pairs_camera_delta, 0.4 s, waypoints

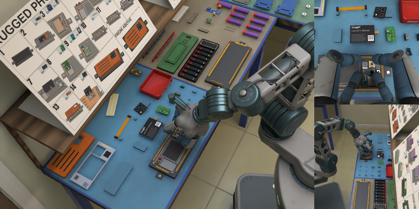R 68 82 1173, -36 32 88, 91 -8 41, 42, tips 0 -29 157, 29 0 158, 0 33 159, -29 0 158. Base. Camera 1061, -8 -58 -81

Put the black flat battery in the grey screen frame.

position x=+3 y=-22 z=-6 rotation rx=+0.0 ry=+0.2 rz=+0.9 grip=-3 thumb thumb_x=+0 thumb_y=+0 thumb_z=+0 index index_x=+0 index_y=+0 index_z=+0 middle middle_x=+0 middle_y=-3 middle_z=-1 ring ring_x=+0 ring_y=+0 ring_z=+0 | base forward=+0 left=+0 turn_left=+0.0
